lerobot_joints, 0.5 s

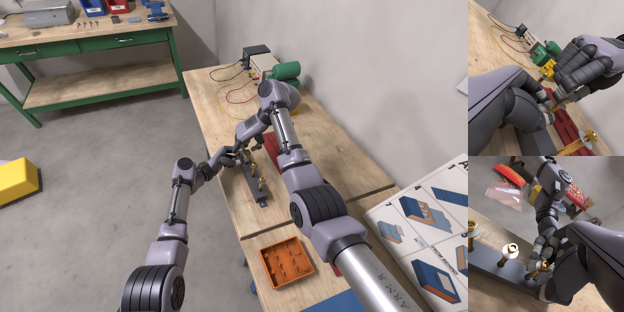R joints 64 2 47 40 -106 -76, 662 -187 899, 0 0 -100, 4 100 0, 13, tips 15 27 109, 23 66 110, 5 44 74, -11 40 66, -27 37 59. L joints 51 -19 35 71 -52 -3, 660 -183 870, -24 -96 -16, -97 25 0, 5, tips 15 -38 124, 21 -58 125, 5 -58 125, -12 -43 56, -28 -41 51. Torso joints 350. Base. Head -16 52. Camera 233 -20 1457, 60 -17 -78, -27 -96 0
{"right_j1.pos": 63.7, "right_j2.pos": 2.0, "right_j3.pos": 47.5, "right_j4.pos": 39.9, "right_j5.pos": -106.4, "right_j6.pos": -76.3, "right_grip.pos": 14, "right_thumb_x.pos": 15.4, "right_thumb_y.pos": 26.6, "right_thumb_z.pos": 108.5, "right_index_x.pos": 22.6, "right_index_y.pos": 66.0, "right_index_z.pos": 109.5, "right_middle_x.pos": 5.0, "right_middle_y.pos": 43.6, "right_middle_z.pos": 74.2, "right_ring_x.pos": -11.3, "right_ring_y.pos": 40.0, "right_ring_z.pos": 65.8, "right_little_x.pos": -27.0, "right_little_y.pos": 37.5, "right_little_z.pos": 59.3, "left_j1.pos": 51.0, "left_j2.pos": -19.0, "left_j3.pos": 35.2, "left_j4.pos": 70.6, "left_j5.pos": -51.5, "left_j6.pos": -2.5, "left_grip.pos": 5, "left_thumb_x.pos": 14.8, "left_thumb_y.pos": -38.3, "left_thumb_z.pos": 123.6, "left_index_x.pos": 21.4, "left_index_y.pos": -57.7, "left_index_z.pos": 124.8, "left_middle_x.pos": 5.0, "left_middle_y.pos": -58.2, "left_middle_z.pos": 125.2, "left_ring_x.pos": -11.8, "left_ring_y.pos": -42.9, "left_ring_z.pos": 56.0, "left_little_x.pos": -27.8, "left_little_y.pos": -40.5, "left_little_z.pos": 51.2, "t1.pos": 349.7, "forward.pos": 0.0, "left.pos": 0.0, "turn_left.pos": 0.0, "pan.pos": -15.6, "tilt.pos": 51.7}

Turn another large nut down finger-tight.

{"right_j1.pos": 63.6, "right_j2.pos": 2.0, "right_j3.pos": 47.8, "right_j4.pos": 39.9, "right_j5.pos": -106.4, "right_j6.pos": -75.9, "right_grip.pos": 7, "right_thumb_x.pos": 15.4, "right_thumb_y.pos": 30.6, "right_thumb_z.pos": 108.5, "right_index_x.pos": 21.5, "right_index_y.pos": 60.0, "right_index_z.pos": 109.5, "right_middle_x.pos": 5.0, "right_middle_y.pos": 43.7, "right_middle_z.pos": 73.7, "right_ring_x.pos": -11.5, "right_ring_y.pos": 40.0, "right_ring_z.pos": 65.4, "right_little_x.pos": -27.3, "right_little_y.pos": 37.5, "right_little_z.pos": 59.0, "left_j1.pos": 50.8, "left_j2.pos": -19.0, "left_j3.pos": 35.3, "left_j4.pos": 70.5, "left_j5.pos": -51.6, "left_j6.pos": -2.4, "left_grip.pos": 0, "left_thumb_x.pos": 17.1, "left_thumb_y.pos": -52.8, "left_thumb_z.pos": 117.9, "left_index_x.pos": 20.4, "left_index_y.pos": -49.1, "left_index_z.pos": 122.0, "left_middle_x.pos": 5.0, "left_middle_y.pos": -52.0, "left_middle_z.pos": 122.8, "left_ring_x.pos": -11.7, "left_ring_y.pos": -43.0, "left_ring_z.pos": 56.0, "left_little_x.pos": -27.6, "left_little_y.pos": -40.6, "left_little_z.pos": 51.2, "t1.pos": 349.7, "forward.pos": 0.1, "left.pos": 0.0, "turn_left.pos": 0.0, "pan.pos": -15.7, "tilt.pos": 51.7}
